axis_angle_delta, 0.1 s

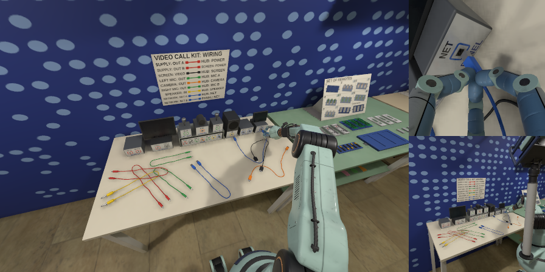R 667 -433 45, 74 4 -67, -67 -6 -74, 1, tips 0 -10 147, 7 3 142, -8 3 143. Base. Head -14 44. Camera 52 190 731, 70 -17 -69, -24 -97 0

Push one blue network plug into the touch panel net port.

position: 0.2 -0.1 0.1; rotation: 0.32 -0.54 0.78 4.5; gripper: 0.0; thumb: 0.0 0.0 0.0; index: -0.7 -0.1 -0.3; middle: 0.6 -0.1 -0.3
